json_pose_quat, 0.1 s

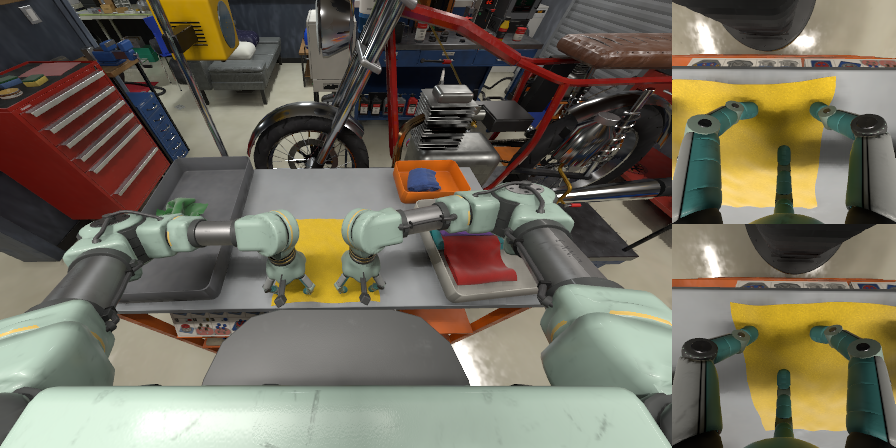R 356 -59 903, 0 0 -100, 48 88 0, 67, tips 0 -41 147, 36 21 147, -36 20 146. L 350 117 903, 0 0 -100, -52 86 0, 67, tips 0 41 146, 36 -21 147, -36 -21 146. Base. Head 0 52. Camera 102 1 1486, 61 0 -79, 0 -100 0
{"right": {"position": [0.356, -0.059, 0.903], "rotation": [0.001, 0.247, 0.969, -0.002], "gripper": 0.067, "thumb": [0.000, -0.041, 0.147], "index": [0.036, 0.021, 0.147], "middle": [-0.036, 0.020, 0.146]}, "left": {"position": [0.350, 0.117, 0.903], "rotation": [0.002, 0.269, -0.963, 0.002], "gripper": 0.067, "thumb": [0.000, 0.041, 0.146], "index": [0.036, -0.021, 0.147], "middle": [-0.036, -0.021, 0.146]}, "base": [0.000, 0.000, 0.000], "head": [0.000, 0.907]}

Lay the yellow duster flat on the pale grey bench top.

{"right": {"position": [0.356, -0.060, 0.894], "rotation": [0.001, 0.246, 0.969, -0.001], "thumb": [0.000, -0.042, 0.147], "middle": [-0.035, 0.020, 0.147]}, "left": {"position": [0.350, 0.118, 0.894]}, "head": [-0.001, 0.907]}
